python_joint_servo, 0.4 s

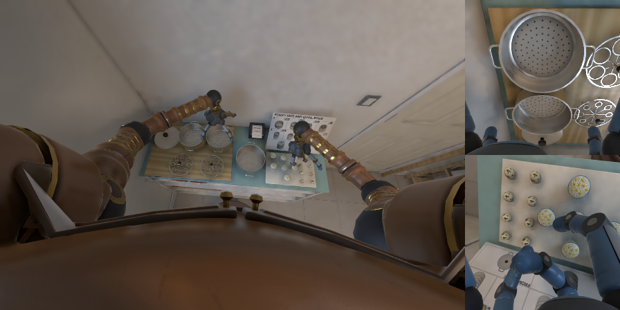R joints 69 45 -109 91 37 -97 -18, 515 -388 163, -21 -28 -94, 56 75 -35, 96, tips 0 -141 158, 35 0 179, 0 -26 113, -34 0 179. L joints 39 50 -93 79 50 -80 92, 683 162 200, 0 0 -100, -68 -74 0, 195, tips 0 137 159, 138 0 161, 0 -138 161, -138 0 161. Torso joints 714. Base. Camera 97 5 1114, 39 4 -92, 10 -100 0
right.servo_j([1.202, 0.791, -1.899, 1.592, 0.649, -1.692, -0.311])
right.gripper.move(0.096)
right.move_thumb(0.000, -0.141, 0.158)
right.move_index(0.035, 0.000, 0.179)
right.move_middle(0.000, -0.026, 0.113)
right.move_ring(-0.034, 0.000, 0.179)
left.servo_j([0.686, 0.865, -1.632, 1.385, 0.877, -1.401, 1.611])
left.gripper.move(0.195)
left.move_thumb(0.000, 0.137, 0.159)
left.move_index(0.138, 0.000, 0.161)
left.move_middle(0.000, -0.138, 0.161)
left.move_ring(-0.138, 0.000, 0.161)
torso.move(0.714)
base.move(0.000, 0.000, 0.000)

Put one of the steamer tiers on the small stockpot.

right.servo_j([1.204, 0.795, -1.895, 1.603, 0.651, -1.701, -0.310])
right.gripper.move(0.095)
right.move_ring(-0.035, 0.000, 0.179)
left.servo_j([0.692, 0.869, -1.631, 1.400, 0.877, -1.411, 1.615])
torso.move(0.672)
